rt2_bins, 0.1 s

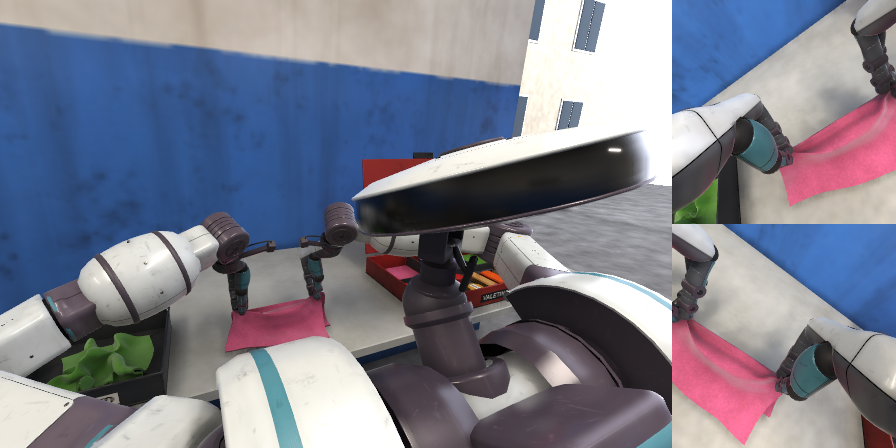R 721 -56 912, -7 3 -100, 100 7 -7, 1, tips 19 39 154, 26 59 153, 5 61 154. L 722 148 909, -8 -4 -100, -99 7 7, 0, tips 21 -43 154, 29 -56 152, 6 -62 154. Base. Camera -70 241 1361, 87 -40 -28, -41 -91 2

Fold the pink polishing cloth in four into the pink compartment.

0 134 128 123 127 131 128 255 128 128 128 128 128 128 128 128 128 134 128 124 128 132 128 255 128 128 128 128 128 128 128 128 128 128 128 128
